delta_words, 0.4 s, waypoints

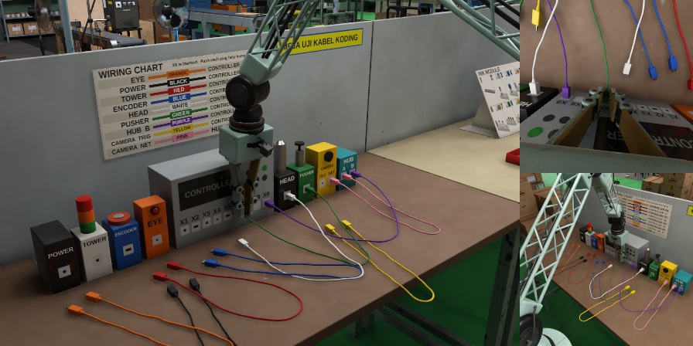R -55 617 1286, -6 99 9, -79 1 -61, 15. Base. Camera 1540, -1 37 93, 100 2 0

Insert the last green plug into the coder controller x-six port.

R left 1 tipleft 1 open 14 B500500500
